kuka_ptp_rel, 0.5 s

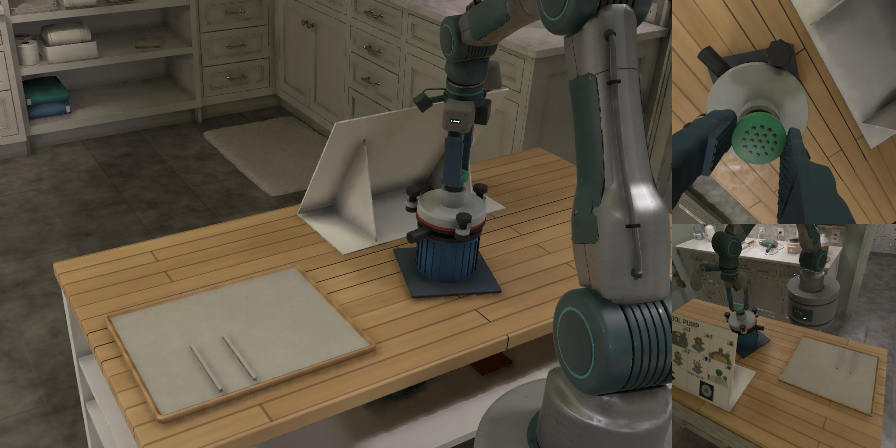R joints 11 22 97 -6 54 127, 584 -123 213, 10 -10 -99, 71 -69 14, 43. Torso joints 185. Camera -511 624 805, 80 -37 -48, -41 -91 2

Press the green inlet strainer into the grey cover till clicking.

PTP_REL {A1 -0.17, A2 0.02, A3 0.03, A4 -0.03, A5 -0.02, A6 0.19}
GRIP(33.6)
